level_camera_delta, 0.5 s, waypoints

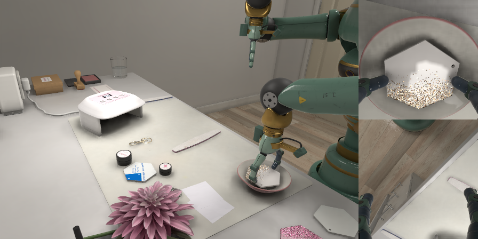R 210 154 756, 0 100 0, -24 0 -97, 83, tips 0 -49 96, 0 49 97. L 185 327 446, 0 100 0, -78 0 -63, 55, tips 0 36 91, 0 -31 87. Camera 350, 1 41 91, 100 -2 0

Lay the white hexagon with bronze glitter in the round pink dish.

R500499500500500500500 L500496500500501500506t500504504i500495504
